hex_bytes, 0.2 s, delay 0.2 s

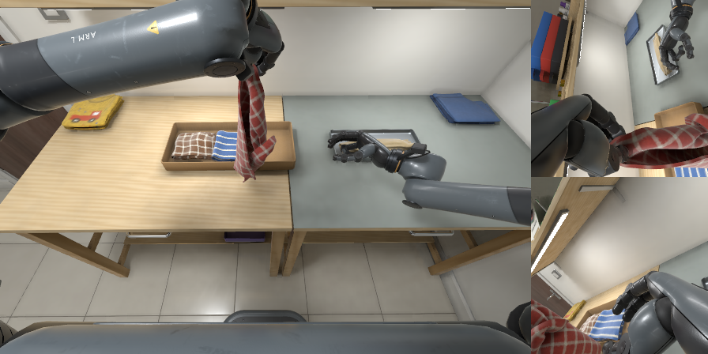R 196 467 428, -97 21 -8, -8 0 100, 36, tips 17 20 123, 26 73 124, 6 73 124, -13 40 67. L -32 239 426, -34 85 40, -80 -4 -59, 0, tips 17 -44 121, 25 -58 125, 6 -53 123, -14 -43 56. Base. Head 0 54. Camera 653, 0 81 58, 100 0 0

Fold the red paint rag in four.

8008008008008008009E7800800800800800800800800800800800800800800800800800800FFF800800800800800800800800800800800800800800800800800
